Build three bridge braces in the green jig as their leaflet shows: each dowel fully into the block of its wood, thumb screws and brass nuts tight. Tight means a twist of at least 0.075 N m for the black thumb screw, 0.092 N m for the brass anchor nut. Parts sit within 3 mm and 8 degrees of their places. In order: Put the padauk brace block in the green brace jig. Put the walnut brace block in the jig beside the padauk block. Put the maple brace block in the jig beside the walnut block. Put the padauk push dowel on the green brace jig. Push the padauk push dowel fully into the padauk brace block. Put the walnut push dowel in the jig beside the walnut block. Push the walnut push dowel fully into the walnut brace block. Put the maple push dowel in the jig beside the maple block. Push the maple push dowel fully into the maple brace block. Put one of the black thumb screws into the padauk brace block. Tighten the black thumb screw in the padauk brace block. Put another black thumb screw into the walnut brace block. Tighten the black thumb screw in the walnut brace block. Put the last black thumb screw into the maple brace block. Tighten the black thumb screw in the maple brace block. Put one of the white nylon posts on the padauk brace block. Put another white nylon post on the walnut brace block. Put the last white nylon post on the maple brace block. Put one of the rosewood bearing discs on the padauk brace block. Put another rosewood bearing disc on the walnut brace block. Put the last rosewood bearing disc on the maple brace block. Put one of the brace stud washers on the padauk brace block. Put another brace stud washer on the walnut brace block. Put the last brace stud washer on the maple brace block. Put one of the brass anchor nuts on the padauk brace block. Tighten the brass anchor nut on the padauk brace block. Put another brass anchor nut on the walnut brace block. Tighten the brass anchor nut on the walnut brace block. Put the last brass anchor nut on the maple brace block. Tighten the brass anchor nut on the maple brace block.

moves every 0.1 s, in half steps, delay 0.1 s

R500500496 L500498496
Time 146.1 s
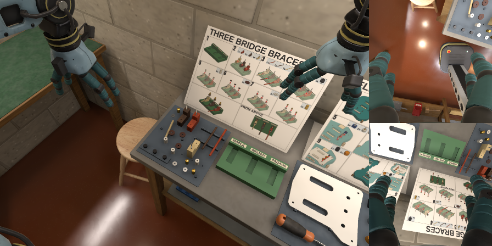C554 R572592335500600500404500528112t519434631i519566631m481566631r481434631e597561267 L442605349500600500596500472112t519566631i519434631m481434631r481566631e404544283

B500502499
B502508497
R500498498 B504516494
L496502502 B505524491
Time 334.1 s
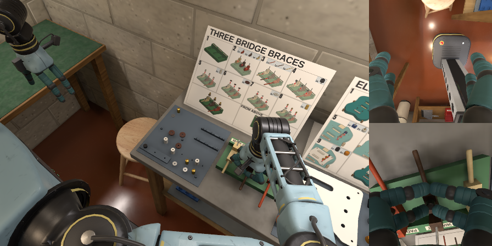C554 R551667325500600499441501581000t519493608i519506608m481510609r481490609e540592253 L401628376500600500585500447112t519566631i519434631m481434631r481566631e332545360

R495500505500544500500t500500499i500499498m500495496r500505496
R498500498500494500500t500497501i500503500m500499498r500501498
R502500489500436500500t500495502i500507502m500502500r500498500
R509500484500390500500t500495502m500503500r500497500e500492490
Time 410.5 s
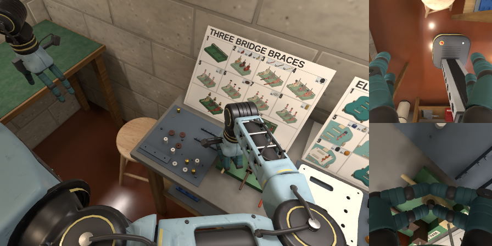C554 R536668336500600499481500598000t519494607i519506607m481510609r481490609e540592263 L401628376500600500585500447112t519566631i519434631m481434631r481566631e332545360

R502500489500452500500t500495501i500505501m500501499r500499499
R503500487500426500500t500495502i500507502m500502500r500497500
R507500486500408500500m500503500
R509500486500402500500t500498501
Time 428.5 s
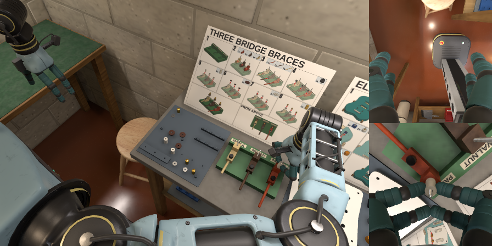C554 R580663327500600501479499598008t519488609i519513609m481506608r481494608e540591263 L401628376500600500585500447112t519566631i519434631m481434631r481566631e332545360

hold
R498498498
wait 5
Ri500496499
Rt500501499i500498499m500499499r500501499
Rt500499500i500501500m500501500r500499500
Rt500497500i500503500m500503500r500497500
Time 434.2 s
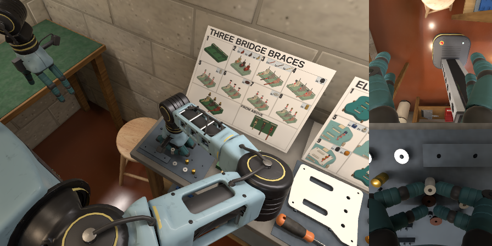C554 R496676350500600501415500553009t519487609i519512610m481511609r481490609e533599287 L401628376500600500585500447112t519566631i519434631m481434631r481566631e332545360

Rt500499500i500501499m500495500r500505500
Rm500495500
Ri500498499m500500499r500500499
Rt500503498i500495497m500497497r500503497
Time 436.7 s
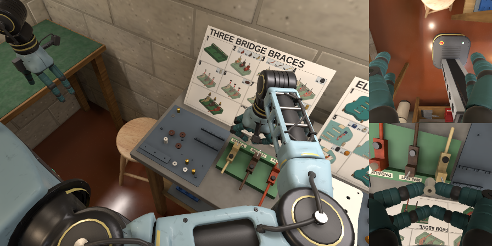C554 R553647342499600500406499534008t519487608i519511608m481506608r481494608e540586266 L401628376500600500585500447112t519566631i519434631m481434631r481566631e332544360

R547516492
R522514495
hold
hold
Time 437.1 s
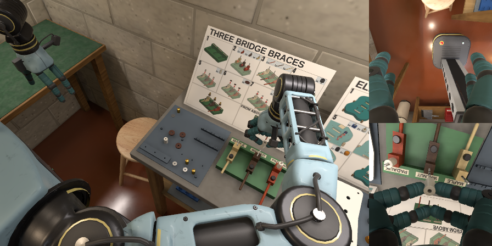C554 R562649340499600500405499532008t519487608i519511608m481506608r481494608e540587267 L401628376500600500585500447112t519566631i519434631m481434631r481566631e332544360

hold
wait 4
R496498501
hold
hold
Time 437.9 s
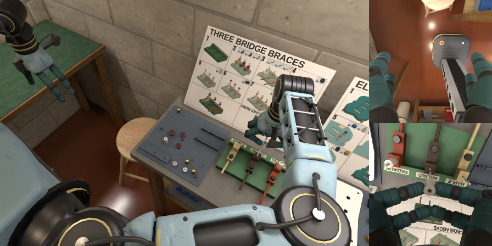C554 R562649340500600500405500532008t519487608i519511608m481506608r481494608e540587267 L401628376500600500585500447112t519566631i519434631m481434631r481566631e332544360

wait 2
R500502498500498500500
R499506496502498500500
R499510496
R499512496
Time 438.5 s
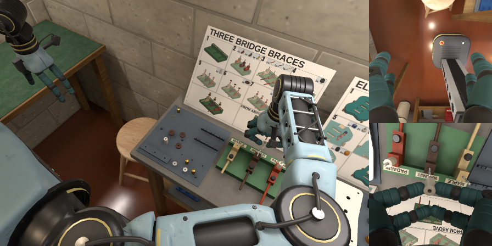C554 R561649341500600500405500531008t519487608i519511608m481506608r481494608e540587267 L401628376500600500585500447112t519566631i519434631m481434631r481566631e332544360

R500512498
R500512498
R498512498
R498512498
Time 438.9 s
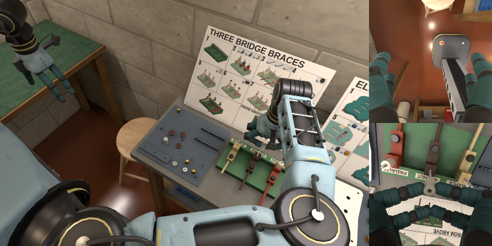C554 R562652340500600501405500531008t519487608i519511608m481506608r481494608e540588267 L401628376500600500585500447112t519566631i519434631m481434631r481566631e332544360

R498512498
R500512498
R500512498
R500514498
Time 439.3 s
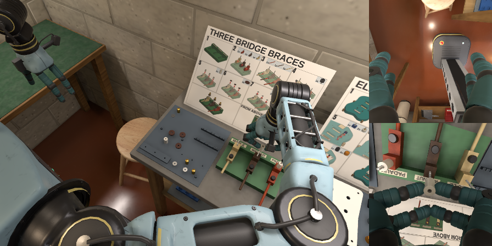C554 R562654340500600501405500531008t519487608i519511608m481506608r481494608e540588267 L401628376500600500585500447112t519566631i519434631m481434631r481566631e332544360

R498514498
R498514498
R498514498
R498514498
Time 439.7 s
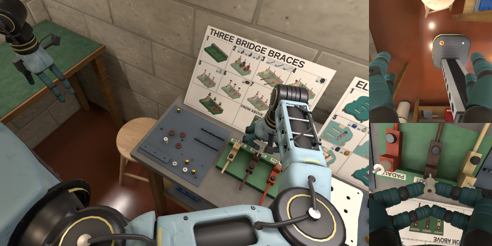C554 R562656340500600501405500531008t519487608i519511608m481506608r481494608e540589267 L401628376500600500585500447112t519566631i519434631m481434631r481566631e332544360

R500514498
R500512498
R498512498
R498512498
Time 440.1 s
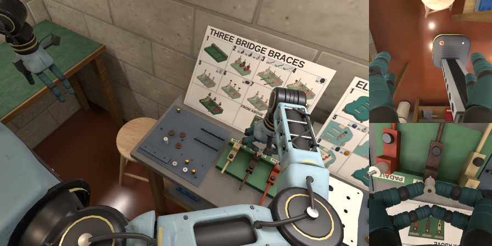C554 R562659340500600501405500531008t519487608i519511608m481506608r481494608e540590268 L401628376500600500585500447112t519566631i519434631m481434631r481566631e332544360

R498514498
R498514498
R498514498
R500514498
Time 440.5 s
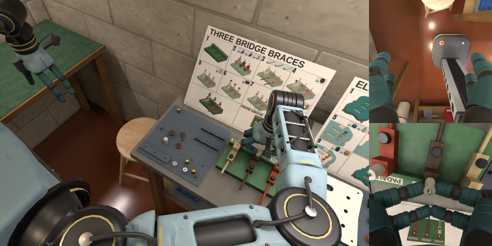C554 R562661340500600501405500531008t519487608i519511608m481506608r481494608e540591268 L401628376500600500585500447112t519566631i519434631m481434631r481566631e332544360

R500512498
hold
hold
R500498498
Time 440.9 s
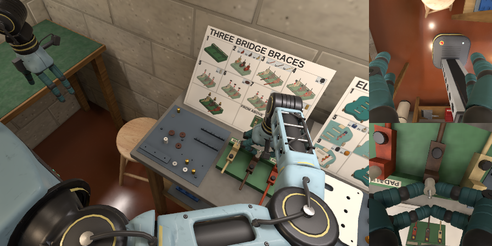C554 R562663340500600501405500531008t519487608i519511608m481506608r481494608e540592268 L401628376500600500585500447112t519566631i519434631m481434631r481566631e332544360

hold
hold
hold
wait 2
Rt500502499i500497498m500498498r500503498
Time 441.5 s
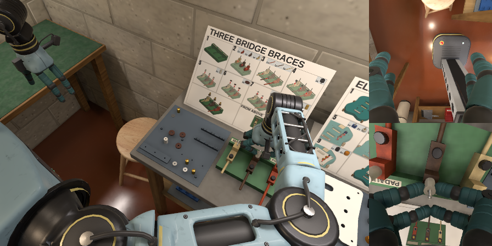C554 R562663340500600501405500531008t519487608i519511608m481506608r481494608e540592268 L401628376500600500585500447112t519566631i519434631m481434631r481566631e332544360

Rt500501500i500499500m500499500r500501500
Rt500499500i500501500m500501500r500499500
Rt500497500i500503500m500503500r500497500
Rt500495500i500505500m500505500r500495500
Rt500493500i500507500m500510500r500490500
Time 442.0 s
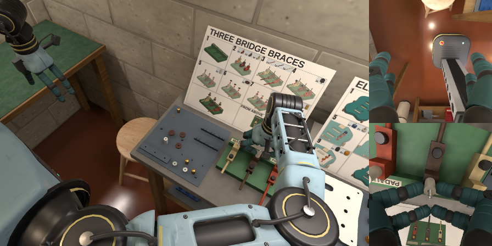C554 R562663340500600501405500531012t519485608i519514608m481508608r481492608e540592268 L401628376500600500585500447112t519566631i519434631m481434631r481566631e332544360

Rt500497501i500504501r500490501
Rm500507501
hold
R498490498t500501500
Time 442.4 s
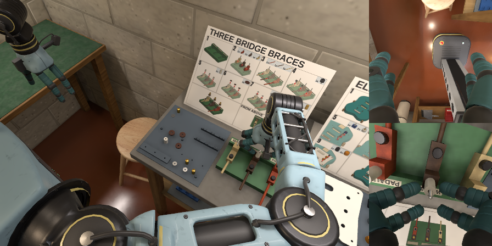C554 R562663340500600501405500531021t519481609i519518609m481517609r481483609e540592268 L401628376500600500585500447112t519566631i519434631m481434631r481566631e332544360

R496476499
R492454502500498498500
R478436505500494498500
R444434514498482500500
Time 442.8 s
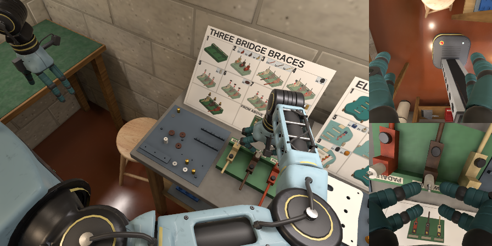C554 R561659340501600501405500531021t519481609i519518609m481518609r481482609e540591267 L401628376500600500585500447112t519566631i519434631m481434631r481566631e332544360

R407442524498472500500
R376462533498464500500
R359480537500458500500e497490531
R351498538500456502500
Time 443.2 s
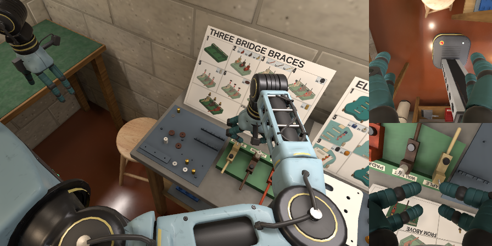C554 R547650345501600500401501516021t519482609i519518609m481518609r481482609e540588268 L401628376500600500585500447112t519566631i519434631m481434631r481566631e332544360

R348510537498456502500
R348518537498454502500
R348524537498454502500
R348532537500456502500
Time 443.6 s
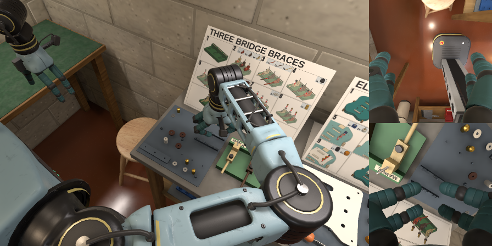C554 R522652351501600500400501491021t519482609i519518609m481518609r481482609e538588275 L401628376500600500585500447112t519566631i519434631m481434631r481566631e332545360

R350538535500456502500e468518581
R355546531500458502500e461520584
R365552529500460502500
R387558525500466502500
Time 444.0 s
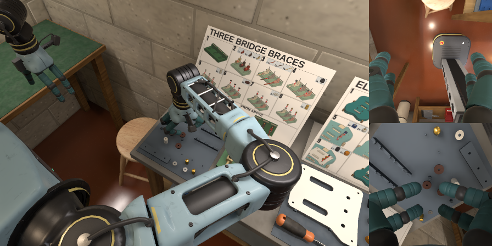C554 R498658358500600500406500467021t519482609i519518609m481518609r481482609e534591289 L401628376500600500585500447112t519566631i519434631m481434631r481566631e332544360

R414560519502474500500
R447552509
R474542504502492502500
hold
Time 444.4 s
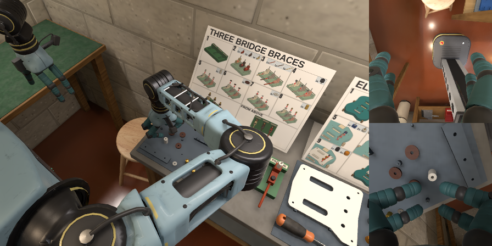C554 R485667361501600500411501454021t519482609i519518609m481518609r481482609e527596299 L401628377500600500585500447112t519566631i519434631m481434631r481566631e332544360

R498512498
hold
hold
hold
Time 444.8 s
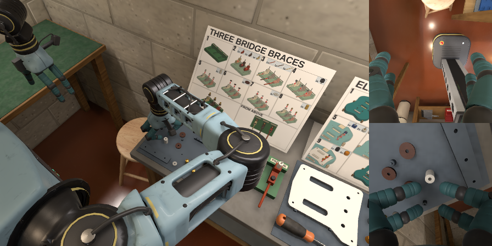C554 R484670361500600500412500453021t519482609i519518609m481518609r481482609e526598299 L401628376500600500585500447112t519566631i519434631m481434631r481566631e332544360

hold
hold
R502498498
R503498497
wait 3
R499510496500494500500
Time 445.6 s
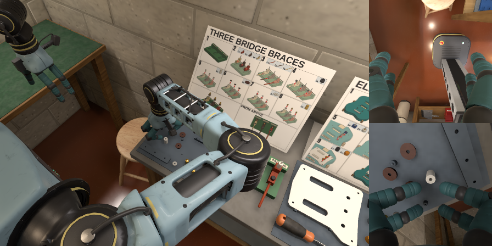C554 R484670361500600500412500453021t519482609i519518609m481518609r481482609e527598299 L401628376500600500585500447112t519566631i519434631m481434631r481566631e332544360

R499518494500490500500
R498528492500486500500
R501530494500488500500
R501526494
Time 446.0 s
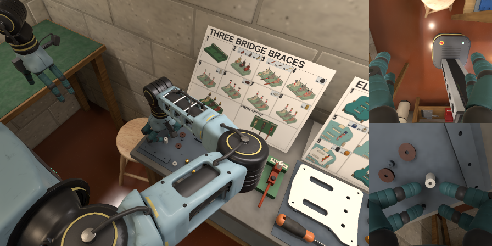C554 R484673360500600500414500448021t519482609i519518609m481518609r481482609e526599299 L401628376500600500585500447112t519566631i519434631m481434631r481566631e332544360

R499518496500496500500
R499510496
hold
hold
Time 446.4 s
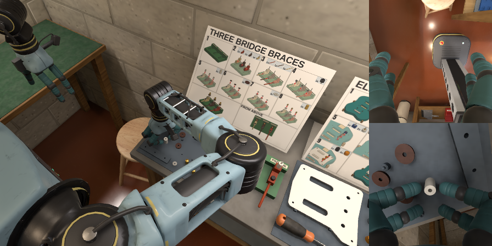C554 R484676360500600500416500446021t519482609i519518609m481518609r481482609e526601299 L401628376500600500585500447112t519566631i519434631m481434631r481566631e332544360

Rt500505500i500495500m500495500r500505500
hold
Rt500505500i500495500m500495500r500505500
Rt500505500i500495500m500495500r500505500
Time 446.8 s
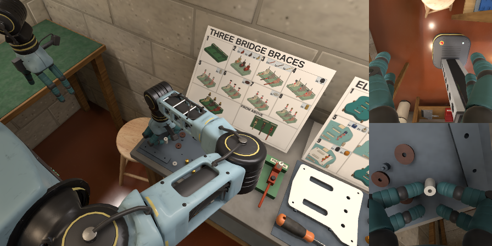C554 R484676360500600500416500446013t519486609i519515609m481515609r481485609e526601299 L401628376500600500585500447112t519566631i519434631m481434631r481566631e332544360

Rt500505500i500495500m500495500r500505500
Rt500500499i500500499m500495500r500505500
Rt500499499i500500499m500495500r500505500
Rm500495500r500505500
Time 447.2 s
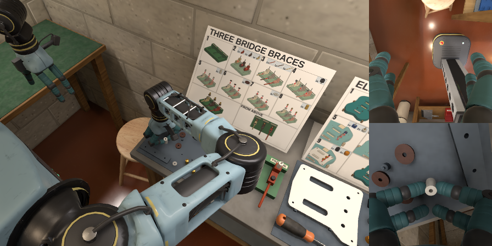C554 R484676360500600500416500446010t519488610i519514610m481509609r481491609e526601299 L401628376500600500585500447112t519566631i519434631m481434631r481566631e332544360

Rt500501499i500498498m500500499r500500499
R500500498t500503499i500496498m500498498r500502498
Rt500504498i500494497m500497497r500503497
Rm500497497r500503497
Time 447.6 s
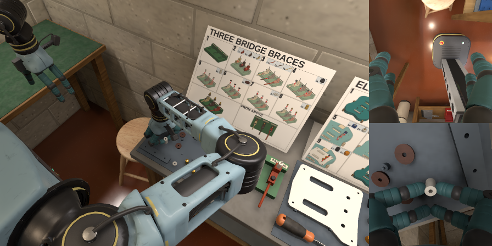C554 R484676360500600500416500446009t519488609i519513609m481507608r481493608e526601299 L401628376500600500585500447112t519566631i519434631m481434631r481566631e332544360

Rt500504498m500497498r500503498
hold
hold
R500494498
R502488498502498500500
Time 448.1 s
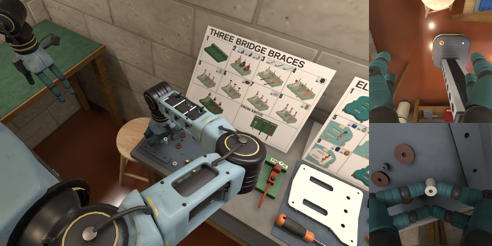C554 R484676360500600500416500446008t519488609i519513609m481506608r481494608e526601299 L401628376500600500585500447112t519566631i519434631m481434631r481566631e332544360

R502474498
R507460496
R529438492
R557422488e530458467
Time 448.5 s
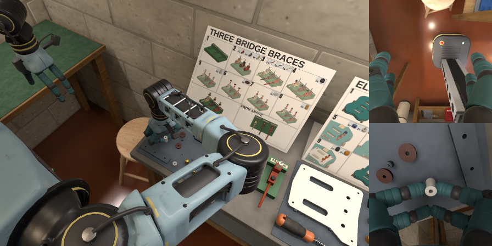C554 R485673360500600501416500446008t519488609i519513609m481506608r481494608e527599298 L401628376500600500585500447112t519566631i519434631m481434631r481566631e332544360

R584416482e535452456
R608420477498502500500
R622428476
R629436474
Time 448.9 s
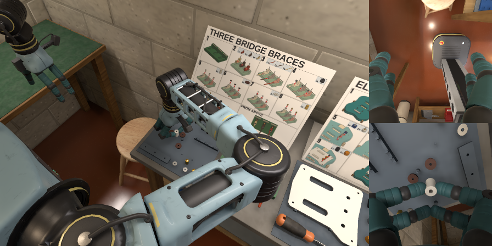C554 R496660358500600501416501446008t519489609i519513609m481506608r481494608e532592291 L401628376500600500585500447112t519566631i519434631m481434631r481566631e331545360

R633446473
R635452473500502498500
R635460471e516480451
R633468471
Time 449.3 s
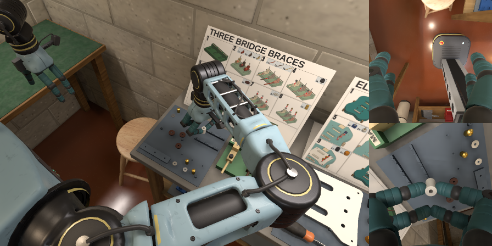C554 R518651354499600501416500446008t519489609i519513609m481506608r481494608e537588280 L401628376500600500585500447112t519566631i519434631m481434631r481566631e331545360

R619480474
R600494478
R568504485
R541512491
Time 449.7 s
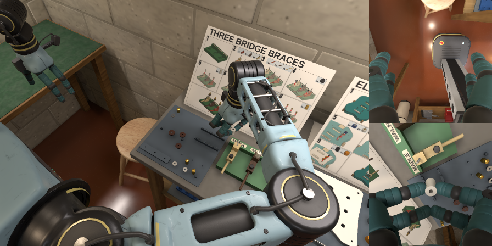C554 R538647350500600500415500447008t519489609i519513609m481506608r481494608e539586273 L401628376500600500585500447112t519566631i519434631m481434631r481566631e332544360

R519512494
hold
hold
hold
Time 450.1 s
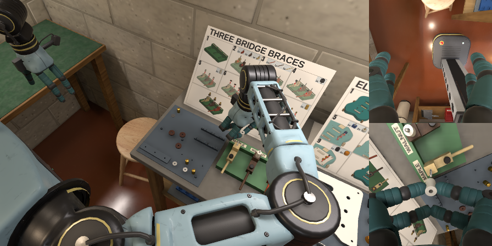C554 R543649349500600500415500447008t519489609i519513609m481506608r481494608e539587272 L401628376500600500585500447112t519566631i519434631m481434631r481566631e332544360

hold
hold
R498498500
R496498501
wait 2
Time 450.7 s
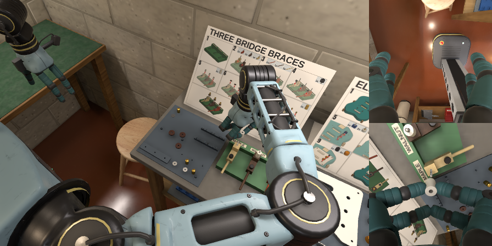C554 R543649349500600500415500447008t519489609i519513609m481506608r481494608e539587272 L401628376500600500585500447112t519566631i519434631m481434631r481566631e332544360

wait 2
R498500498
R500506498498502500500
R500510498
R500512498
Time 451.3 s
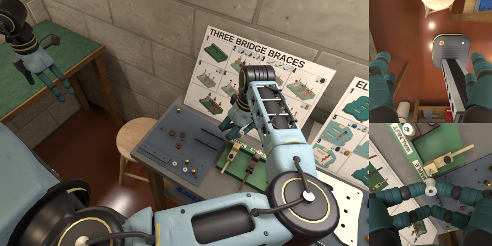C554 R543650349500600500415500447008t519489609i519513609m481506608r481494608e539587273 L401628376500600500585500447112t519566631i519434631m481434631r481566631e332544360

R498512498
R497512497
R497512497
R497512497
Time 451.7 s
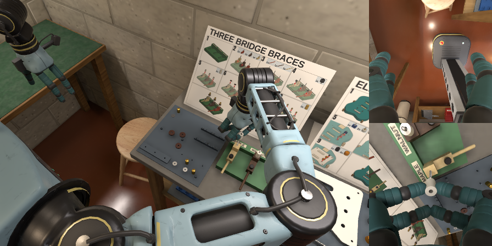C554 R543652349500600499415500448008t519489609i519513609m481506608r481494608e539588273 L401628376500600500585500447112t519566631i519434631m481434631r481566631e332544360

R500512498
R500514498
R500514498
R498514498
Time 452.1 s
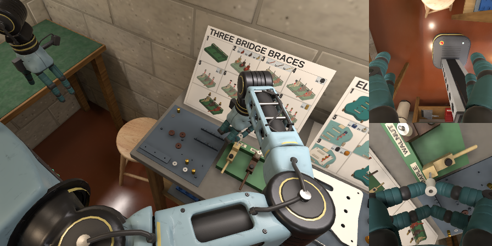C554 R543654349500600499415500448008t519489609i519513609m481506608r481494608e539589273 L401628376500600500585500447112t519566631i519434631m481434631r481566631e332544360

R498512498
R498514498
R500514498
R500514498
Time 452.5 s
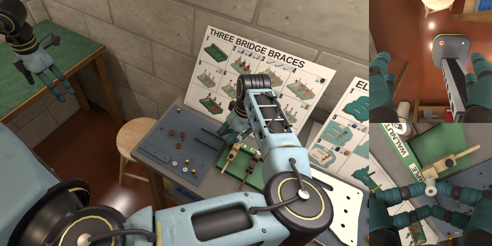C554 R543656349500600499415500448008t519489609i519513609m481506608r481494608e539590273 L401628376500600500585500447112t519566631i519434631m481434631r481566631e332544360

R500514498
R498514498
R498514498
R498514498
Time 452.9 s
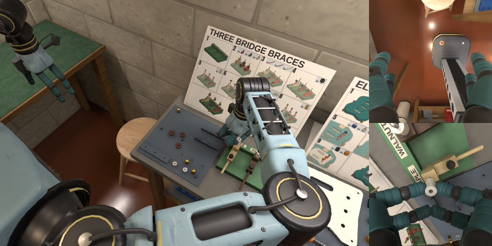C554 R543659349500600499415500448008t519489609i519513609m481506608r481494608e539591274 L401628376500600500585500447112t519566631i519434631m481434631r481566631e332544360

R500514498
R500514498
R500514498
R500514498
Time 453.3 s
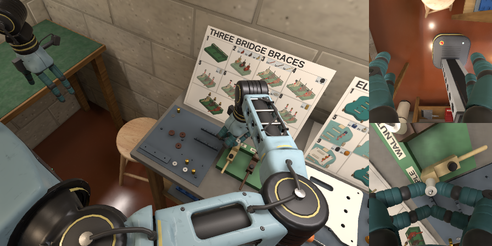C554 R543662349500600499415500448008t519489609i519513609m481506608r481494608e538592274 L401628376500600500585500447112t519566631i519434631m481434631r481566631e332544360

R500510498
hold
R498502498
hold
hold
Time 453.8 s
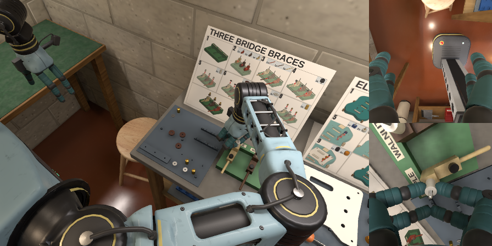C554 R543663349500600499415500448008t519489609i519512609m481506608r481494608e538593274 L401628376500600500585500447112t519566631i519434631m481434631r481566631e332544360

Rt500501499i500497498m500499499r500501499
Rt500500501i500500501m500501500r500501500
Rt500498500i500502500m500502500r500498500
Rt500496500i500505500m500504500r500495500
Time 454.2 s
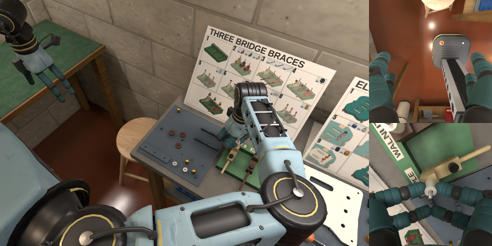C554 R543663349500600499415500448009t519488609i519513609m481507608r481493608e538593274 L401628376500600500585500447112t519566631i519434631m481434631r481566631e332544360

R500500498t500493499i500508499m500510500r500489500
Rt500493500m500509501r500490501
Rt500497500i500502500m500507501
Ri500499500
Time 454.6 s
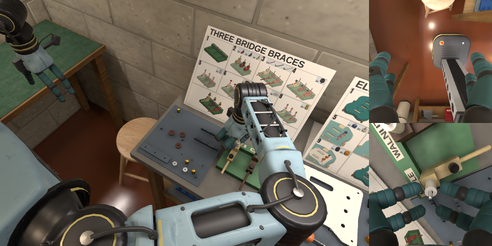C554 R543663349500600499415500448023t519481609i519520609m481516608r481484608e538593274 L401628376500600500585500447112t519566631i519434631m481434631r481566631e332544360

R500494498t500501500
R500486498m500501500e501486504
R496466499500502500500e502482498
R491444498500506500500e503478493
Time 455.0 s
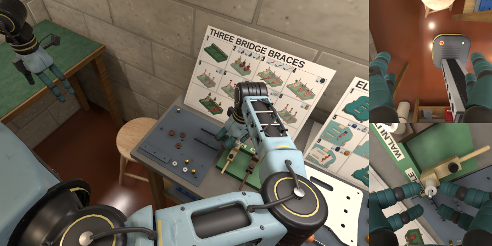C554 R543662349500600499415500448021t519481609i519519609m481518609r481482609e538592274 L401628376500600500585500447112t519566631i519434631m481434631r481566631e332544360

R469438497500524500500e503480493
R433446494500550500500e503480493
R398468493500576500500m500501500r500499500
R378492494500592500500
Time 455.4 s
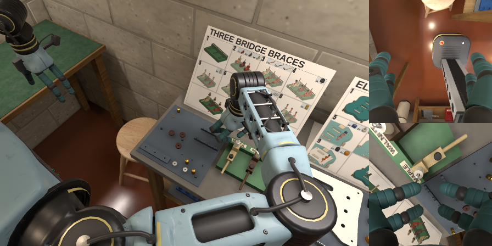C554 R537653349501600500407500463021t519481609i519518609m481518609r481482609e539589273 L401628376500600500585500447112t519566631i519434631m481434631r481566631e332544360

R368514496500600502500
R364532497500604502500
R363546499500602502500
R367558500500600502500e481526555
